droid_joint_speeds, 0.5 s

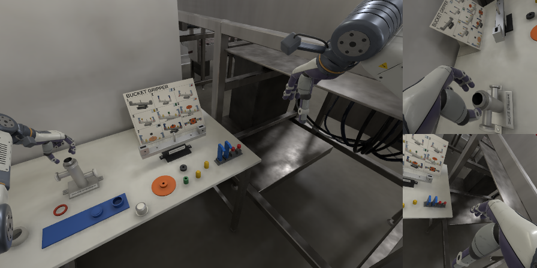R joints 89 46 -59 103 -114 98 -131, 582 -212 1288, 0 0 -100, 100 0 0, 96, tips 15 -12 123, 21 106 124, 4 106 125, -13 107 122, -28 104 102. L joints 48 41 7 45 50 -80 -55, 630 570 1014, 0 0 -100, -92 39 0, 44, tips 15 -17 125, 24 -76 126, 6 -77 126, -9 -40 66, -21 -39 59. Torso joints 815. Base. Camera 136 5 1538, 78 5 -62, 6 -100 0

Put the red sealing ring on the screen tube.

[0.00, 0.00, 0.00, 0.00, 0.00, 0.00, 0.00, 0.00, 0.000, 0.000, 0.000, 0.000, 0.000, 0.000, 0.000, 0.000, 0.000, 0.000, 0.000, 0.000, 0.000, 0.000, 0.000, -0.01, 0.01, 0.01, 0.05, 0.00, -0.03, 0.03, 0.54, 0.000, 0.000, 0.000, 0.000, 0.000, 0.000, 0.000, 0.000, 0.000, 0.000, 0.000, 0.000, 0.000, 0.000, 0.000, 0.000, 0.000, 0.000, 0.000]
